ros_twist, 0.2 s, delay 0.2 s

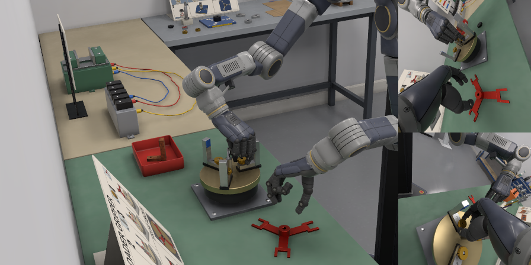R 458 109 959, 0 1 -100, -65 76 1, 10, tips 14 28 125, 16 63 126, 7 44 69, -10 41 62, -22 41 56. L 406 316 937, 26 9 -96, -58 81 -8, 46, tips 15 -16 124, 23 -77 125, 6 -77 125, -10 -41 66, -22 -39 59. Base. Camera 785 1346 1673, -15 -88 -44, -97 21 -8

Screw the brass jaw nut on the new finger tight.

right_twist: {linear: {x: 0.000, y: 0.000, z: 0.000}, angular: {x: 0.00, y: 0.00, z: 0.00}}
right_gripper: {position: 0.015}
right_thumb: {thumb_x: -0.036, thumb_y: 0.006, thumb_z: 0.000}
right_index: {index_x: 0.042, index_y: -0.008, index_z: 0.000}
right_middle: {middle_x: 0.000, middle_y: 0.000, middle_z: 0.000}
right_ring: {ring_x: 0.000, ring_y: 0.000, ring_z: 0.000}
right_little: {little_x: 0.000, little_y: 0.000, little_z: 0.000}
left_twist: {linear: {x: 0.000, y: 0.000, z: 0.000}, angular: {x: 0.00, y: 0.00, z: 0.00}}
left_gripper: {position: 0.046}
left_thumb: {thumb_x: 0.000, thumb_y: 0.000, thumb_z: 0.000}
left_index: {index_x: 0.000, index_y: 0.000, index_z: 0.000}
left_middle: {middle_x: 0.000, middle_y: 0.000, middle_z: 0.000}
left_ring: {ring_x: 0.000, ring_y: 0.000, ring_z: 0.000}
left_little: {little_x: 0.000, little_y: 0.000, little_z: 0.000}
cmd_vel: {linear: {x: 0.000, y: 0.000}, angular: {z: 0.00}}
